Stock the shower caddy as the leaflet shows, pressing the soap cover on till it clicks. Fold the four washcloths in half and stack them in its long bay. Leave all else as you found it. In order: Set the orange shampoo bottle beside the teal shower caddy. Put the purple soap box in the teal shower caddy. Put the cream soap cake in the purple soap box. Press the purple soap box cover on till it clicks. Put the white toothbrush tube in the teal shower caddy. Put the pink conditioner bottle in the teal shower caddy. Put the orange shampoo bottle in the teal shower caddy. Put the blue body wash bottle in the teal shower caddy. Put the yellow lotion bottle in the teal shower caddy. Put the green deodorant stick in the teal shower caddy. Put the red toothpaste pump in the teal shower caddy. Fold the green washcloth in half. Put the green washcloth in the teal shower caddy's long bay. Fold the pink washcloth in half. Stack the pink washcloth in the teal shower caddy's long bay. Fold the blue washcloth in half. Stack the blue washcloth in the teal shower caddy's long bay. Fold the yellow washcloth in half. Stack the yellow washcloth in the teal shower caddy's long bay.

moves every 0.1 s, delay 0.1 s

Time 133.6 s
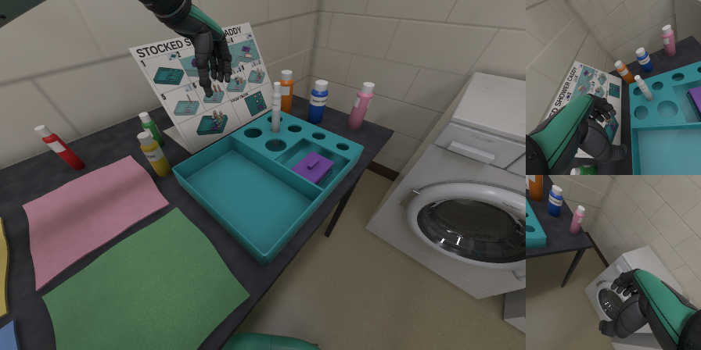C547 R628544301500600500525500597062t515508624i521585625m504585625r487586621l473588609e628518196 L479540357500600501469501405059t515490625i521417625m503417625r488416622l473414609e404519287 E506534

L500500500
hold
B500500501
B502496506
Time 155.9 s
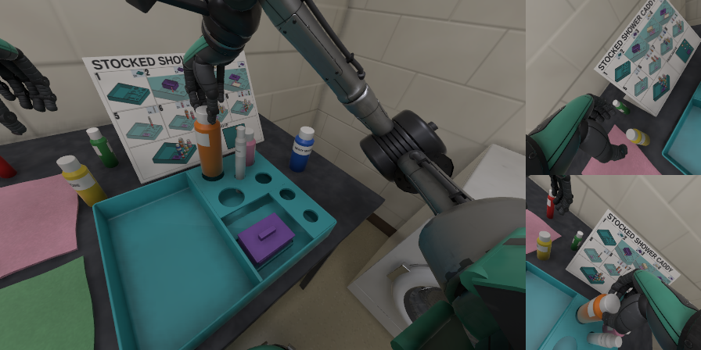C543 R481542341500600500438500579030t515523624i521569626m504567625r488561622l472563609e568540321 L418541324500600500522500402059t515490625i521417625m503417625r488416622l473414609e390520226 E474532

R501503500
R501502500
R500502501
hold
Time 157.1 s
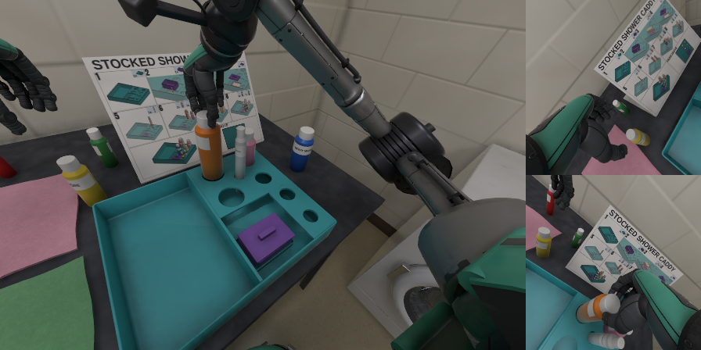C543 R481544342502600500438501579030t515523624i521569626m504567625r488561622l472563609e568541321 L418541324500600500522500402059t515490625i521417625m503417625r488416622l473414609e390520226 E474532

R500503499
R500503500
R500504500
R500504499
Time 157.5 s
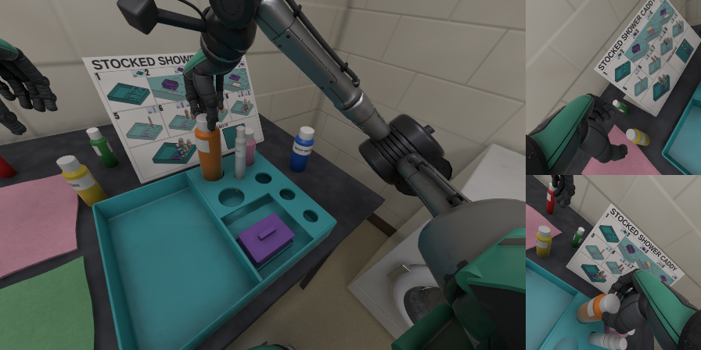C543 R481547342502600500438501579030t516523624i521569626m504567625r488561622l472563609e568542321 L418541324500600500522500402059t515490625i521417625m503417625r488416622l473414609e390520226 E474532

R500502499
hold
hold
R501502500
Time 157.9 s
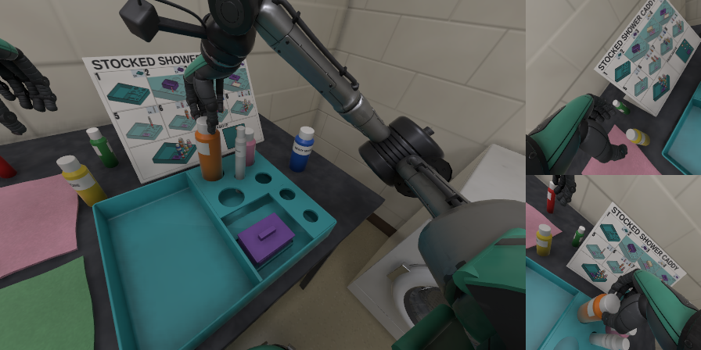C543 R481547342502600500438501579030t516523624i521569626m504567625r488561622l472563609e569543321 L418541324500600500522500402059t515490625i521417625m503417625r488416622l473414609e390520226 E474532

R501506499
R500510499
R500511500
R500512500
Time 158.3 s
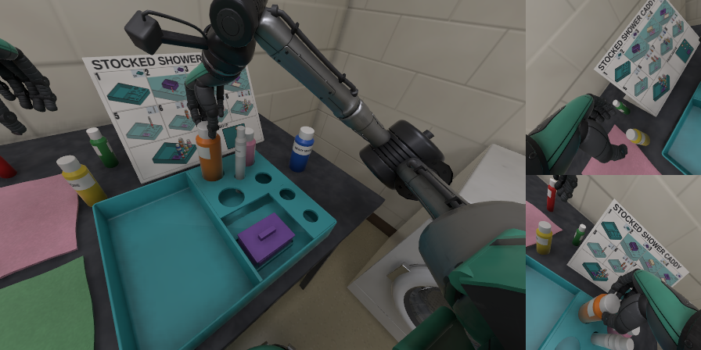C543 R481552342502600500438501579030t516523624i521569626m504567625r488561622l472563609e570545320 L418541324500600500522500402059t515490625i521417625m503417625r488416622l473414609e390520226 E474532

R500511499
R500509499
R501507500
R501505500
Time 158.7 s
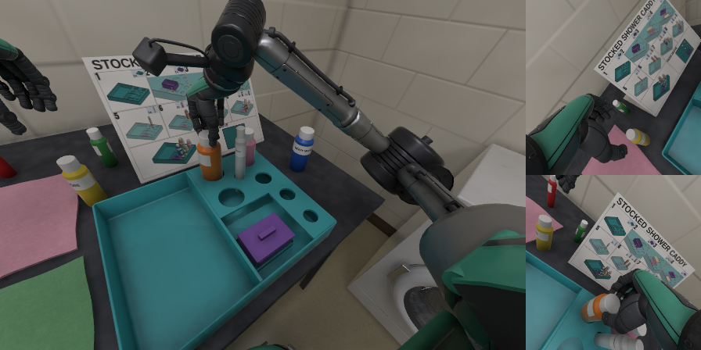C543 R481556342502600500438501579030t516523624i521569626m504567625r488561622l472563609e571547320 L418541324500600500522500402059t515490625i521417625m503417625r488416622l473414609e390520226 E474532

R500504500
R500502499
R500502499
hold
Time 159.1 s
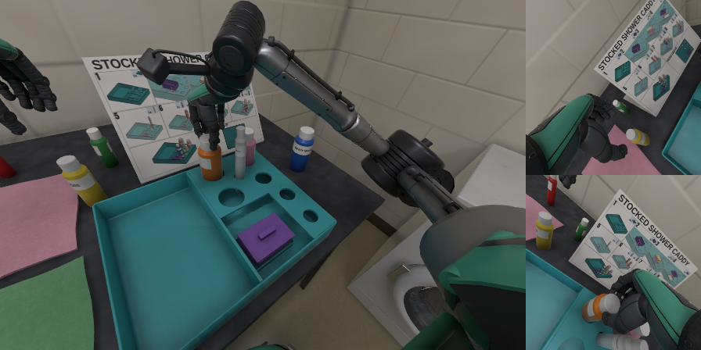C543 R481558342502600500438501579030t516523624i521569626m504567625r488561622l472563609e572548319 L418541324500600500522500402059t515490625i521417625m503417625r488416622l473414609e390520226 E474532

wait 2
R500500500t500509498i499495499m500497499
Rt499500500i500499500m500499500
Rt500499500i500501500m500501500r500501500l500501500
Rt500499500i500502500m500502500r500502500l500502500
Rt500499500i500503500m500503500r500503500l500503500
Rt500498500i500503500m500503500r500504500l500504500
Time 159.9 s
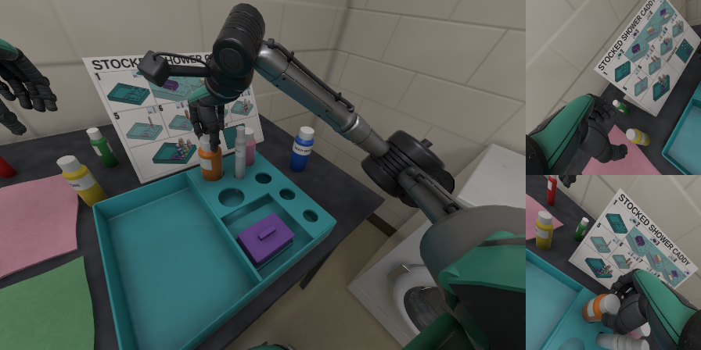C543 R481558342502600500438501579035t516520624i521571626m503569625r488563622l472565609e572548320 L418541324500600500522500402059t515490625i521417625m503417625r488416622l473414609e390520226 E474532

Rt500492500i500508500m500510500r500513500l500512500
Rt500487500i500512500m500514500r500518500l499520500
Rt500487500i500514500m501515500r500516501l499520500
Rt500492500r500513500l501513500
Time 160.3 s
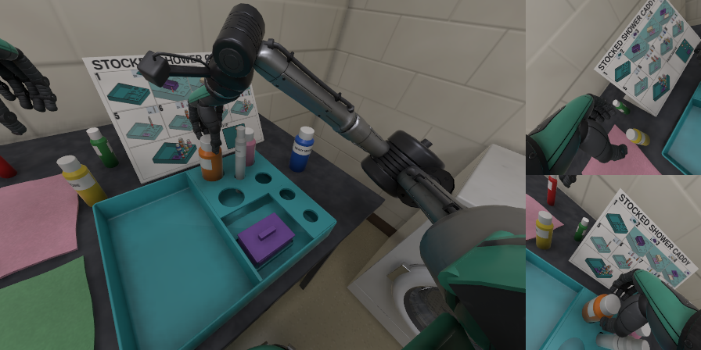C543 R481558342502600500438501579058t515509625i521583626m503582626r488580622l471584609e572548320 L418541324500600500522500402059t515490625i521417625m503417625r488416622l473414609e390520226 E474532

Rr500508500
Rl501501500
Rm500501500
hold
hold
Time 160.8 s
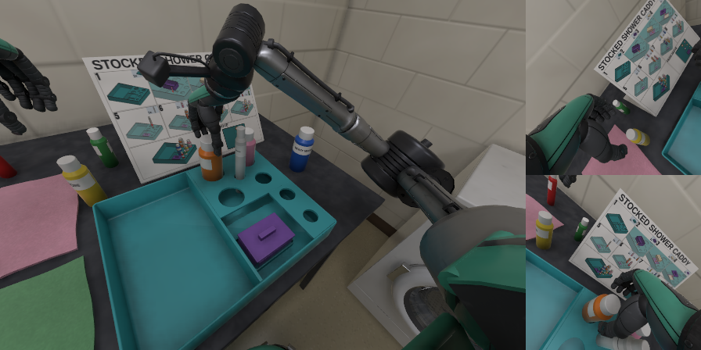C543 R481558342502600500438501579067t515506624i521588626m504587626r487588622l472589609e572548320 L418541324500600500522500402059t515490625i521417625m503417625r488416622l473414609e390520226 E474532

hold
R501482500l500501500e498489503 L497514502500504500500
R502465500 L494529504500508500500
R505456503500497501500 L494537504500510500500
R511459508500494501500 L495537503500511500500
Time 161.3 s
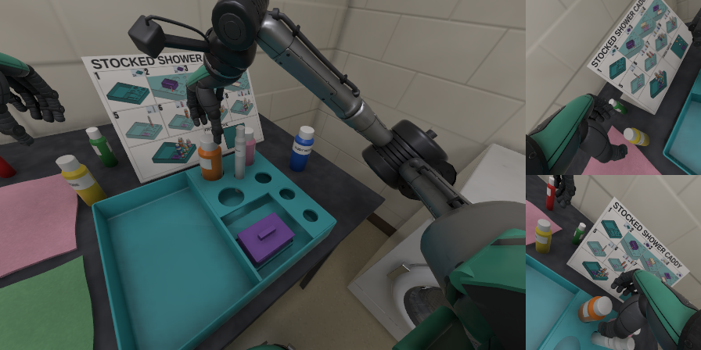C543 R482546342501600500437501578067t515506625i521588626m504587626r487588622l472590609e570542321 L416550325500600500513500401059t515490625i521417625m503417625r488416622l473414609e389525225 E474532

R525470517500493501500 L498535501500508500500
R538483523500492501500 L500531500
R544493526499490500500 L501526500
R545499525500488500500 L501520500e499504497
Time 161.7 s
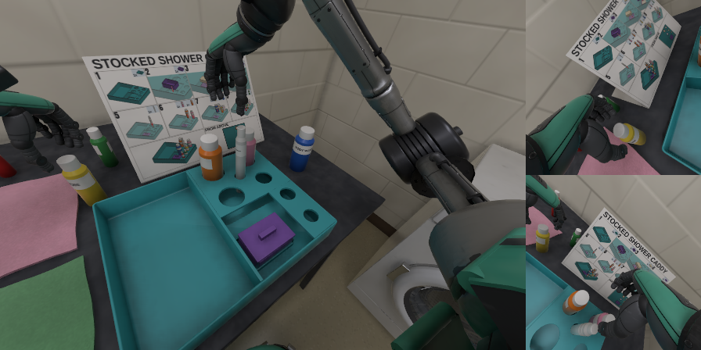C543 R496538351500600500428500569067t515506625i521588626m504587626r487588622l472590609e579540319 L415564326500600500505500400059t515490625i521417625m503417625r488416622l473414609e388531223 E474532

R546505523500488500500 L500512500
R547509521500489500500
R546513519500489500500 L500500499
R546516518500488500500
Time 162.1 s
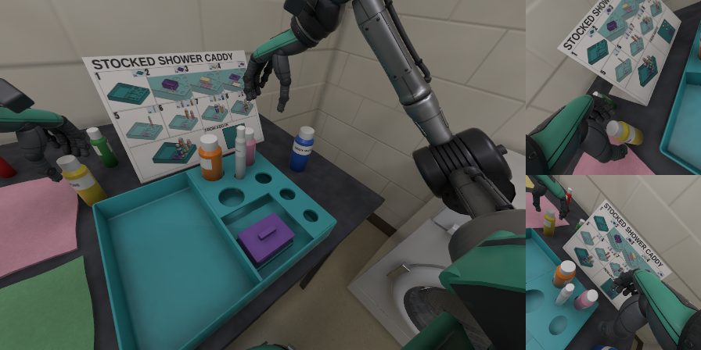C543 R515541361500600500417500556067t515506625i521588626m504587626r487588622l472590609e593543312 L415567326500600500506500400059t515490625i521417625m503417625r488416622l473414609e387531222 E474532

R546518517500489500500e528500482
R545518517500490500500e525497483
R542519517500492500500
R538521515500494500500
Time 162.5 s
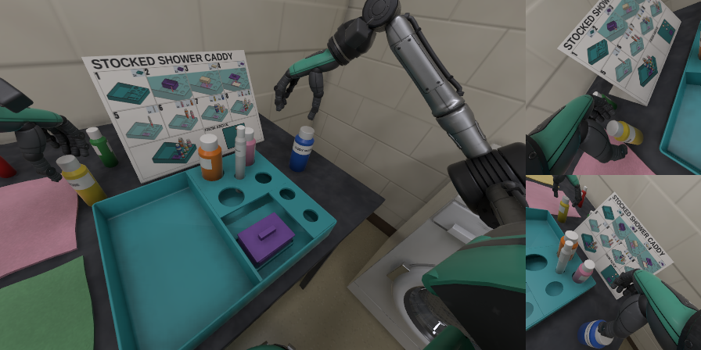C543 R534549368499600500410499543067t515506625i521588626m504587626r487588622l472590609e604542305 L415567326500600500506500400059t515490625i521417625m503417625r488416622l473414609e387531222 E474532

R527525511500495499500
R516527506500496499500
R507527502
R503523500
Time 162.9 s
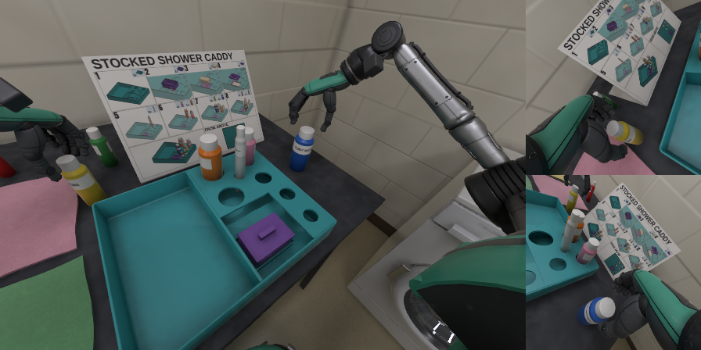C543 R543560371500600500407500538067t515506625i521588626m504587626r487588622l472590609e609543301 L415567326500600500506500400059t515490625i521417625m503417625r488416622l473414609e387531222 E474532

R500514499
hold
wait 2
Rt500505500i500497500m500495500r500495500l500495500 Lt500495500i500505500m501505500r500505500l500506500
hold
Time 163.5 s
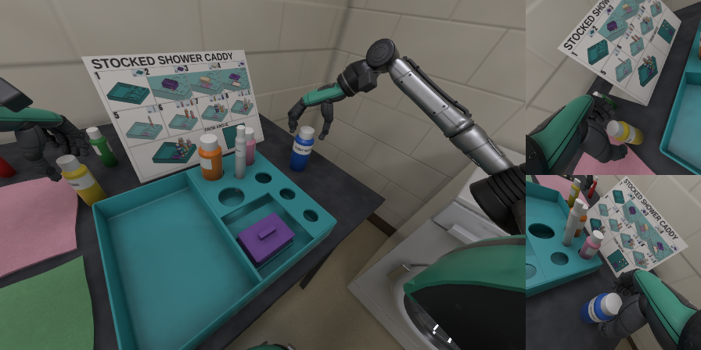C543 R543564371500600500407500538067t515506625i521588626m504587626r487588622l472590609e610544300 L415567326500600500506500400058t515490625i521417625m503417625r488416622l473415609e387531222 E474532

Ri500497500m500495500l500495500 Lt500495500i500505500m500505500r500505500l500506500
Rt499504500i500496500m500495500r500495500l500495500 Lt500496500i500505500m500505500r500505500l500506500
Rt499504500i500496500m500495500r500495500l500495500 Lt500496500i500505500m500505500r500505500l500506500
Rt500504500i500496500m500495500r500495500l500495500 Lt500496500i500505500m500505500r500505500l500506500
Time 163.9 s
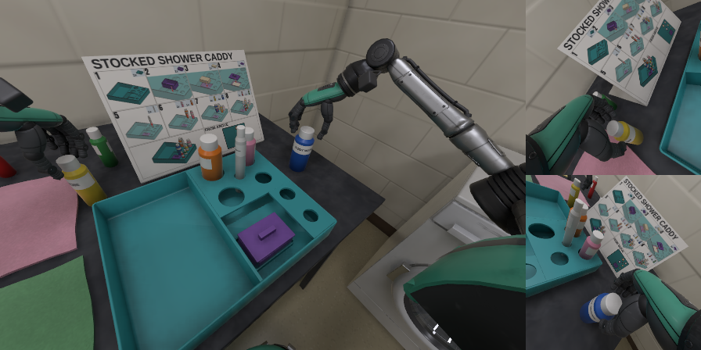C543 R543564371500600500407500538056t515511625i521583626m504581626r488581622l472582609e610544300 L415567326500600500506500400046t515484625i521423625m504423626r488423622l473423609e387531222 E474532

Rt500504500i500496500m500494500r500495500l500495500 Lt500496500i500505500m500505500r500505500l500506500
Rt500504500i500495500m500494500r500495500l500495500 Lt500496500i500505500m500505500r500505500l500505500
Rt500504500i500495500m500494500r500495500l500495500 Lt500495500i500505500m500505500r500505500l500505500
Rt500504500i500494500m500494500r500494500l500495500 Lt500495500i500505500m500505500r500505500l500505500
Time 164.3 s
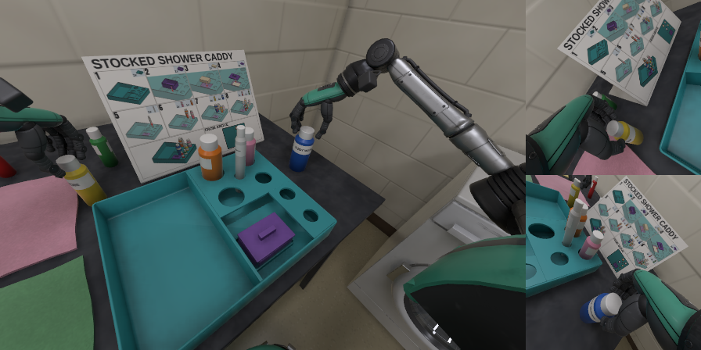C543 R542564371500600500407500538045t515516625i521578626m504574626r488575622l472576609e610544300 L415567326500600500506500400035t515480625i521430625m504430626r488429622l473430609e387531222 E474532

Rt500504500i500494500m500499500r500494500l500495500 Lt500495500i500505500m500505500r500505500l500504500
Rt500505500i500493500r500494500l500495500 Lt500495500i500505500m500506500r500505500l500504500
Rt500505500i500493500r500494500l500495500 Lt500495500i500505500m500506500r500505500l500504500
Rt500505500i500496500r500494500l500495500 Lt500499500i500501500m500506500r500505500l500504500
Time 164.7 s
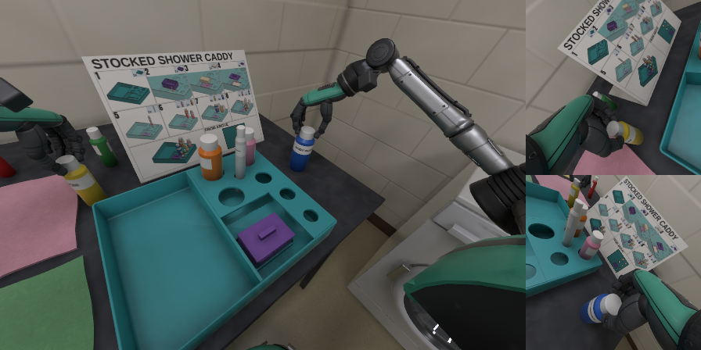C543 R542564371500600500407500538037t515520625i521571626m504573626r488568622l472570609e610544300 L415567326500600500506500400025t515475625i521435626m504436626r488435622l473435609e387531222 E474532

Rt500504499i500496499m500497499r500498500l500498500 Lt500495499i500502499m500501499r500506500l500504500
Rt501511498i499493498m500495499 Lt501488497i500505498m500502498r500504500
Rt501517496i499490497m500494498 Lt501481495i500508498m500503498
Ri499490497 Lt501481495i500509498m500505498
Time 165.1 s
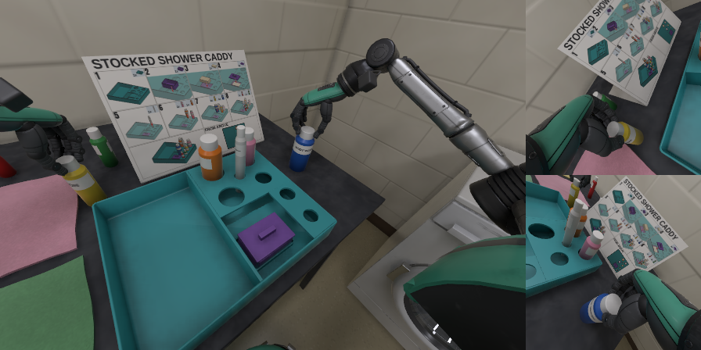C543 R542564371500600500407500538034t515522624i521570626m504571626r488565622l472567609e610544300 L415567326500600500506500400023t515473625i521435625m504436626r488441622l473440609e388531222 E474532

Rt502518495i500488497m500494498r500498500l500498500 Li500510497m500506498r500501500
R501493500t502518496 Lt501489497i500508498
R501482500
R500470500t501517496m500493498 Li499508498
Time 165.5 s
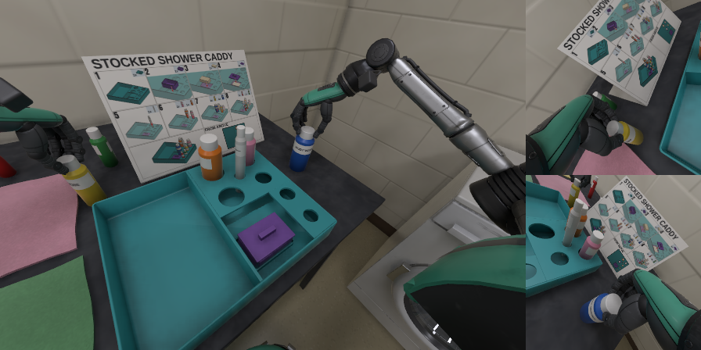C543 R543562371500600500407501538033t515523624i522570626m504571625r488563622l472565609e609544300 L415567326500600500506500400022t515472624i522436626m503436626r488442622l473440609e387531222 E474532

R499460499 Lm501505498
R497463493500496500500
R494474483500489500500
R490486473500486500500
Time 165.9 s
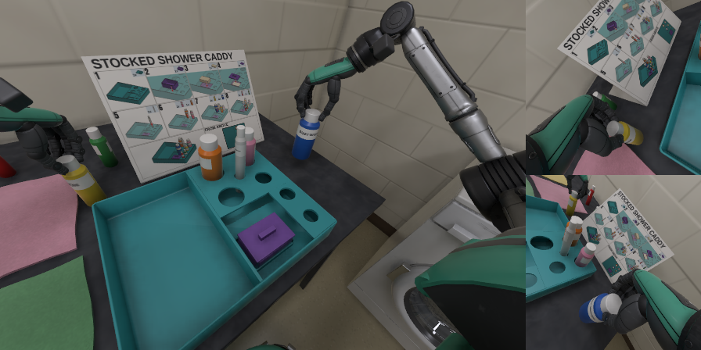C543 R542549369500600500406500534033t515523624i522569626m504571625r488563622l472565609e605542304 L415567326500600500506500400022t516473624i521436626m504436626r488442622l473440609e388531222 E474532

R486490464500486500500
R484493459500486500500
R483494458500486500500
R482497459499485500500e506497495
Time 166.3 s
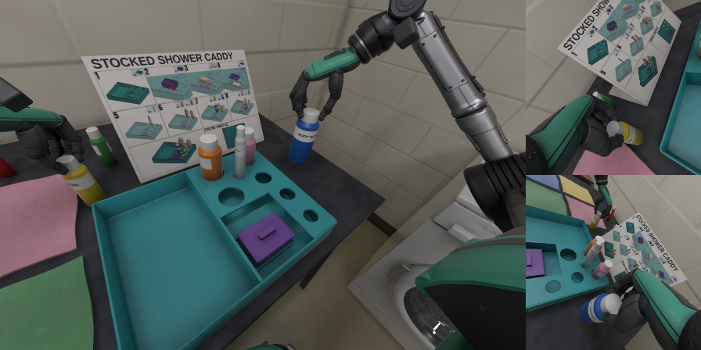C543 R536545354500600501401500513033t515523624i522569626m504571625r488563622l472565609e607542302 L415567326500600500506500400022t516473624i521436626m504436626r488442622l473440609e387531222 E474532

R481498462499484501500e502499498
R481499464499484501500
R480499466499483500500
R480499468499483500500
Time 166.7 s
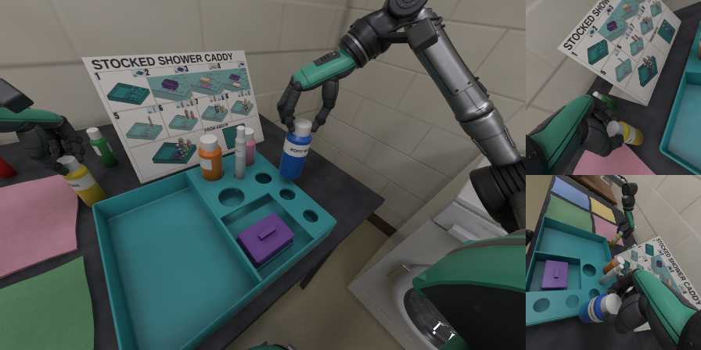C543 R528545338500600500400500490033t515523624i522569626m504571625r488563622l472565609e607542303 L415567326500600500506500400022t516473624i521436626m504436626r488442622l473440609e387531222 E474532

R478498471500483500500
R475498475500483500500
R470499478499483500500
R469499481499484500500
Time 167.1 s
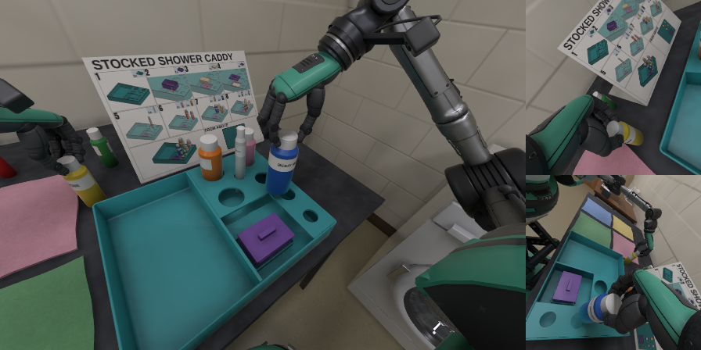C543 R518545327501600500406501465033t515523624i522569625m504571625r488563622l472565609e597546310 L415567326500600500506500400022t516473624i521436626m504436626r488442622l473440609e387531222 E474532

R469499485500484500500
R470499490500486501500
R470500497500489501500
R473502503500491500500
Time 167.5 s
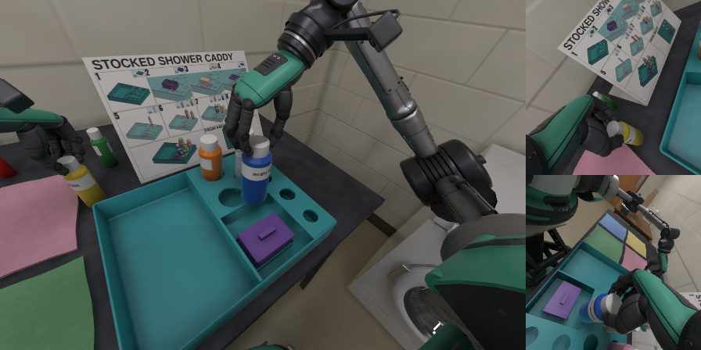C543 R505545321500600500416500446033t515523624i522569625m504571625r488563622l472565609e583548316 L415567326500600500506500400022t516473624i521436626m504436626r488442622l473440609e388531222 E474532

R478503506500493500500
R485502505500496501500
hold
hold
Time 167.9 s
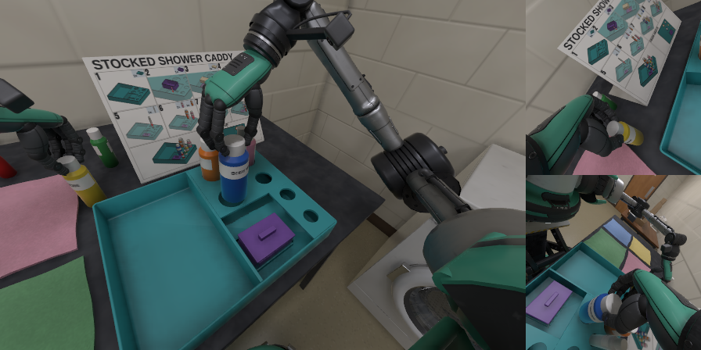C543 R496546323500600499421500438033t515523624i522569625m504571625r488563622l472565609e575548319 L415567326500600500506500400022t516473624i521436626m504436626r488442622l473440609e388531222 E474532

hold
hold
R499500500501500500500
R499502500502500501500
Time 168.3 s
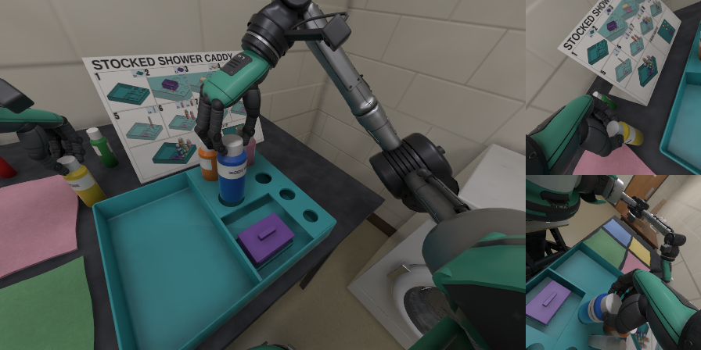C543 R497546323500600500421500439033t515523624i522569625m504571625r488563622l472565609e575548319 L415567326500600500506500400022t516473624i521436626m504436626r488442622l473440609e387531222 E474532

R499503499
R500503499501500501500
R500502500501500501500
R500501500
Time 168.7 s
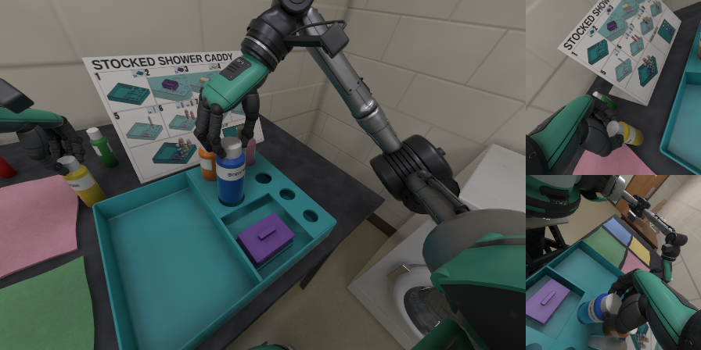C543 R496548323499600502421500438033t515523624i522569625m504571625r488563622l472565609e576549318 L415567326500600500506500400022t516473624i521436626m504436626r488442622l473440609e387531222 E474532

R500500499501500500500
hold
R500499499
hold
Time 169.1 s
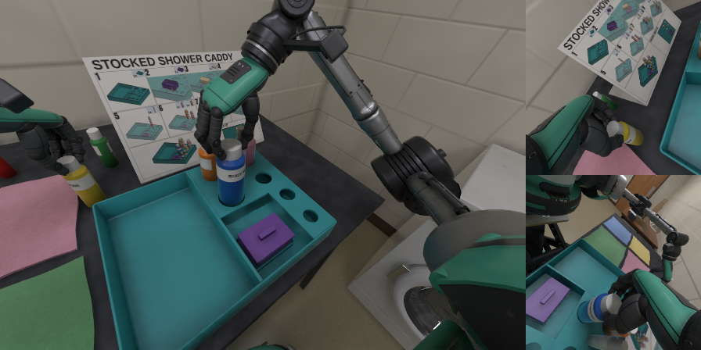C543 R496549324498600503421501439033t515523624i522569625m504571625r488563622l472565609e577550318 L415567326500600500506500400022t516473624i521436626m504436626r488442622l473440609e387531222 E474532

hold
hold
R500499499
R501500499 Lt500488497
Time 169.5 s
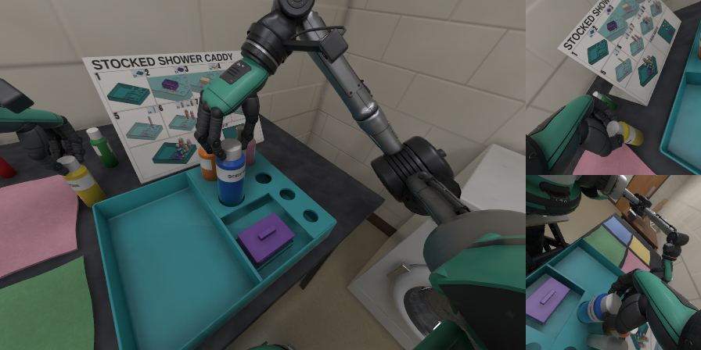C543 R496549324498600503421501439033t515523624i522569625m504571625r488563622l472565609e577550318 L415567326500600500506500400022t516473624i521436626m504436626r488442622l473440609e388531222 E474532

R501502499e504499499
R500502499e504499499
R500503500
R500503500
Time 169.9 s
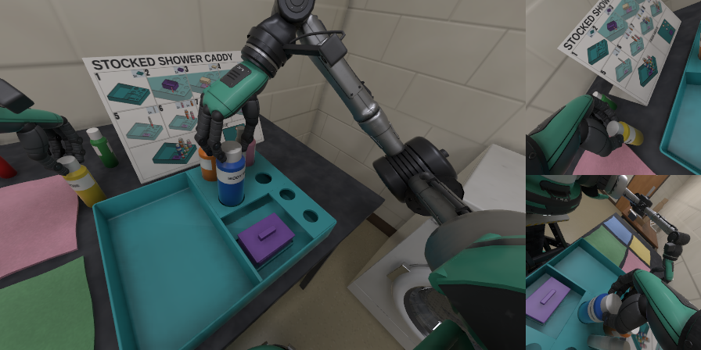C543 R496550323498600503421500438033t515523624i522569625m504571625r488563622l472565609e578550318 L415567326500600500506500400022t515473624i521436626m504436626r488442622l473440609e387531222 E474532

R501504500
R501504499
hold
hold
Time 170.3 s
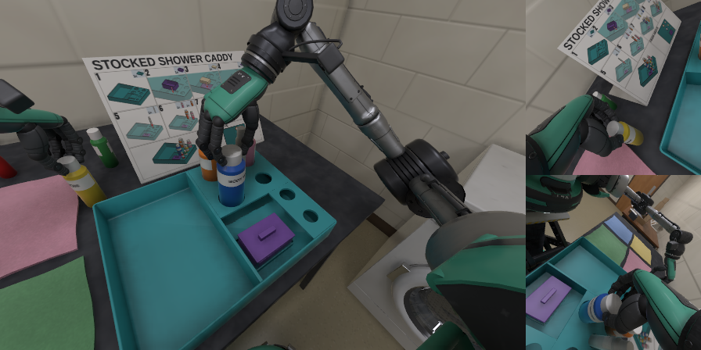C543 R496552323499600503421501438033t515523624i522569625m504571625r488563622l472565609e578551317 L415567326500600500506500400022t515473624i521436626m504436626r488442622l473440609e387531222 E474532

R500499500
hold
hold
hold
R500502499i498488497m501494499
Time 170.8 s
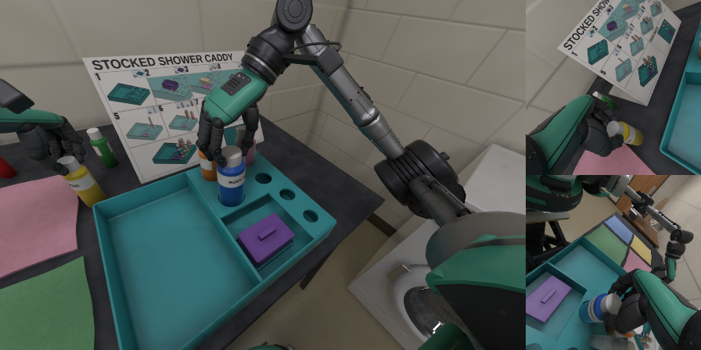C543 R496553323498600503421501439033t515523624i522569625m504571625r488563622l472565609e578551317 L415567326500600500506500400022t515473624i521436626m504436626r488442622l473440609e387531222 E474532

R500506499
R500509500
R500511500
R500511499
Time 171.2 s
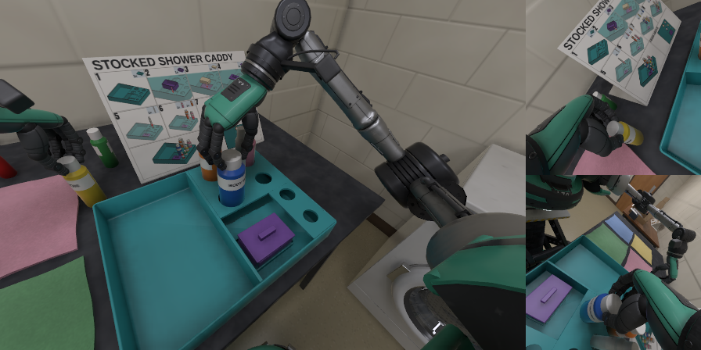C543 R496556324498600503421500439033t515523624i521569625m504571626r488563622l472565609e580552316 L415567326500600500506500400022t515473624i521436626m504436626r488442622l473440609e387531222 E474532

R500511499
R501510499
R501509500
R500506500
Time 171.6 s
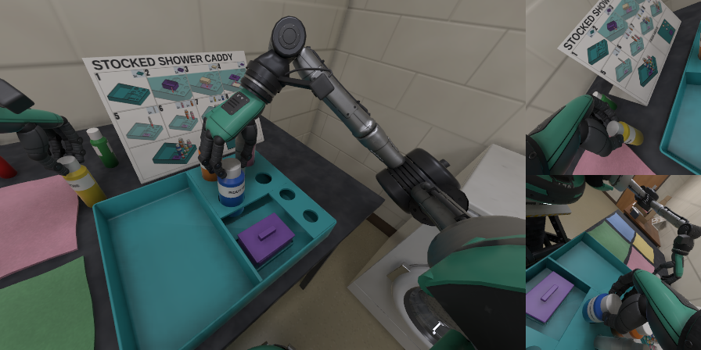C543 R496561323498600503421501439033t515523624i521569625m504571626r488563622l472565609e581555315 L415567326500600500506500400022t515473624i521436626m504436626r488442622l473440609e388531222 E474532

R500504500
R500503499
R500502499
hold
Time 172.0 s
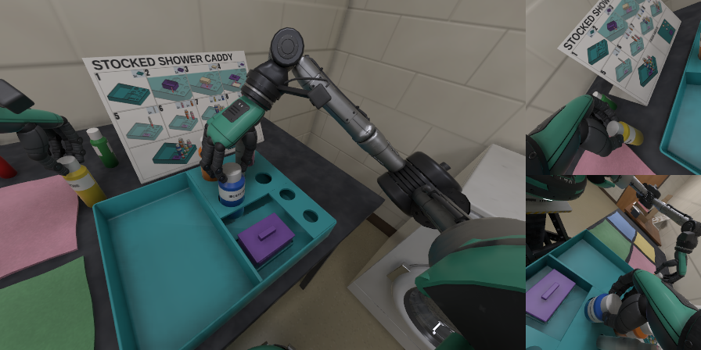C543 R496563323498600503421501439033t515523624i521569625m504571626r488563622l472565609e582555315 L415567326500600500506500400022t515473624i521436626m504436626r488442622l473440609e388531222 E474532

hold
R500501500t500509498i499494499m501497499
Rt500501500i500500501m500499500
Rt500499500i500501500m500501500r500501500l500501500
Rt500499500i500502500m500502500r500502500l500502500
Rt500498500i500502499m500503500r500503500l500503500
Rt500498500i500503500m500503500r500504500l500504500
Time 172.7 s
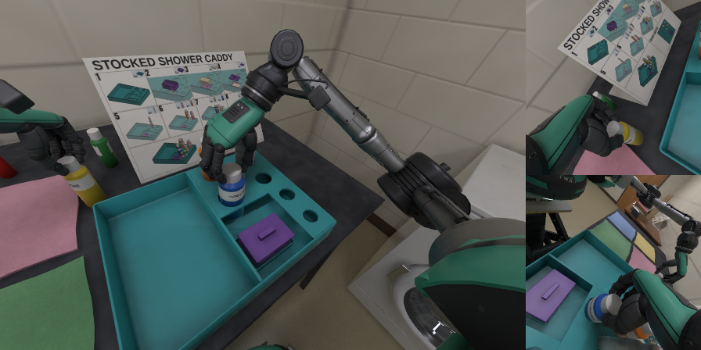C543 R496564323498600503421501439038t515520624i521572626m504573626r488565622l472567609e582555315 L415568326500600500506500400022t515473624i521436626m504436626r488442622l473440609e387531222 E474532

Rt500492500i500508500m500507500r500513500l500512500
Rt500491500i500510500m500509499r500513500l500514500
Rt500493500m500507499r500511500l501512500
Rr500508499l501507500
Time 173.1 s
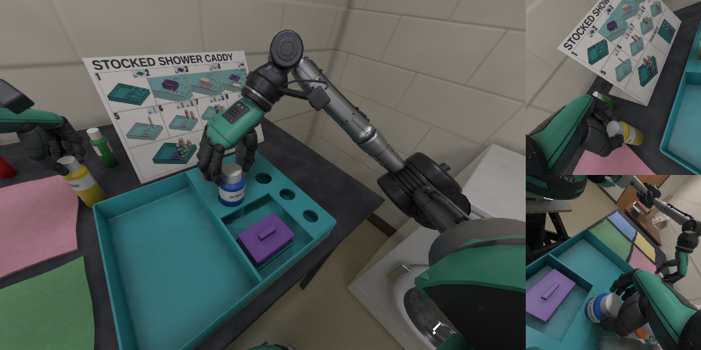C543 R496564323498600503421501439055t515512625i521581626m504582625r488578622l472581609e582555315 L415568326500600500506500400022t515473624i521436626m504436626r488442622l473440609e387531222 E474532

Rl501504500
Rl500502500
Rr500501500
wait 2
R500483500 L500487500
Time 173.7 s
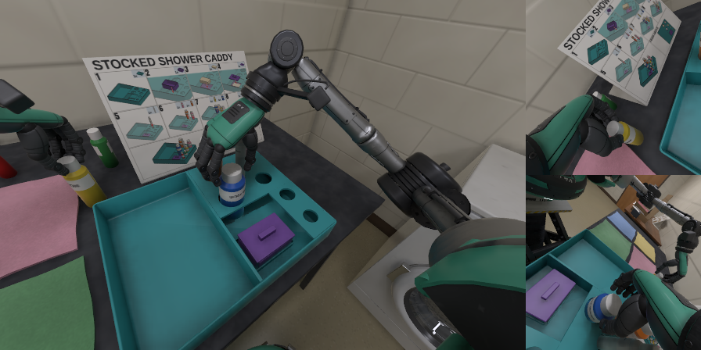C543 R496564323498600503421501439057t515511624i521582626m504583625r487583621l472585609e582555315 L415568326500600500506500400022t515473624i521436626m504436626r488442622l473440609e387531222 E474532

R501467500500501500500 L500474500
R506461499500505500500 L501462500501501500500t500487497i499508498
R514464499499509500500 L505459498500502500500
R529471500498512499500 L520464493500504500500t501485496i499509497m500506498
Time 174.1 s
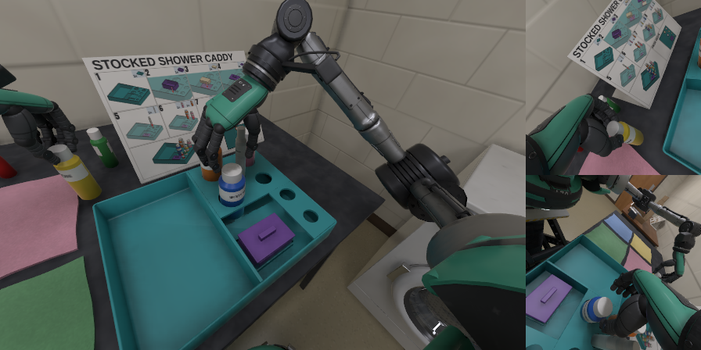C543 R498551323499600503418500442057t515511624i521582626m504583625r487583621l472585609e581550317 L416556326500600500505500400022t515473624i521436626m504436626r488442622l473440609e388527224 E474532

R541479501498515499500e538487487 L537476489500506500500t501483496i500510497
R545488503498517499500 L546487486500507500500t501483495
R542494506499517500500 L547493484500507500500i500510497e502491503
R538498510499517499500 L546498481500507500500e502493503
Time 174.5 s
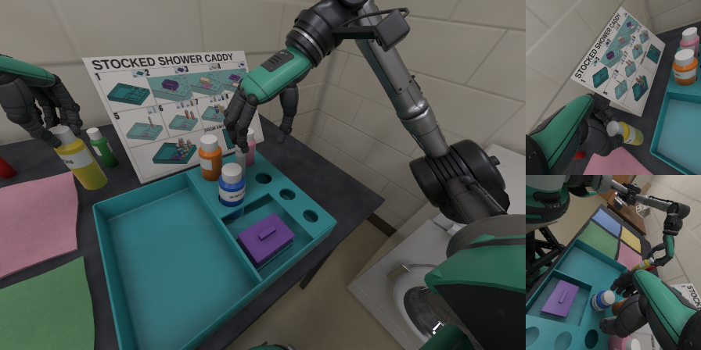C543 R514543324500600500407500462057t515511624i521582626m504583625r487583621l472585609e598545309 L431547321500600501496501400021t515472624i521436625m504436626r488442622l473440609e389523226 E474532

R536499512499517499500 L545499480500507500500
R535499512500517500500 L545499479499507500500
R535499513500517500500 L545500479499507500500
R536499514500516500500 L546499479500508499500
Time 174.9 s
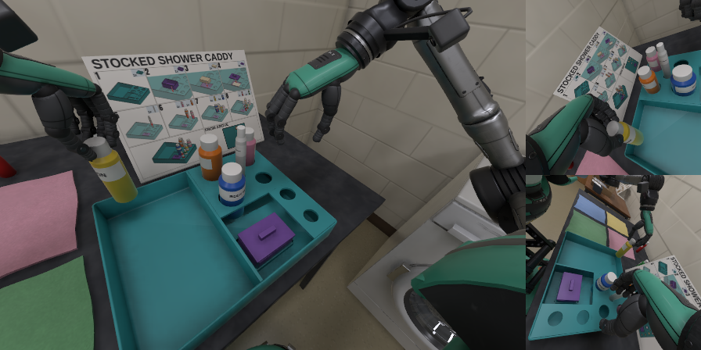C543 R530543329500600500401500487057t515511624i521582626m504583625r487583621l472585609e614539296 L450547313499600500486500401021t515472624i521436625m504436626r488442622l473440609e391522229 E474532

R536500515500516499500 L545499480500508499500
R535500516500517499500 L545500481499507500500e509490516
R535500517500518500500e517462460 L545500484499507500500
R535500518501517500500e511470466 L547500488500508500500
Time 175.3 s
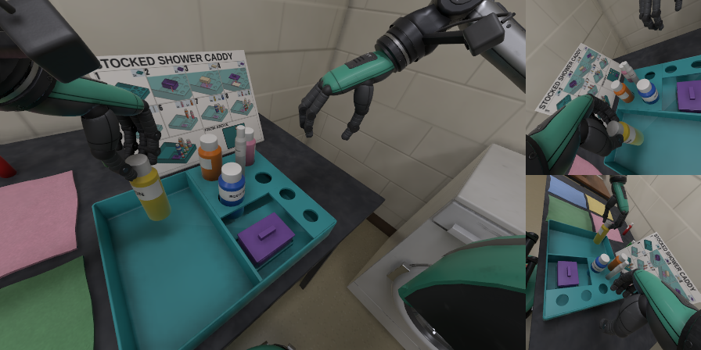C543 R545543336500600499401500512057t515511624i521582626m504583625r487583621l472585609e624523279 L470547304500600500475500403021t515472624i521436625m504436626r488442622l473440609e395518236 E474532

R535501519501517500500 L549500493500509499500
R534501520500516500500 L549499499500511499500
R532501519500515500500 L549499505500512500500
R528501518500514500500 L548499510500512500500
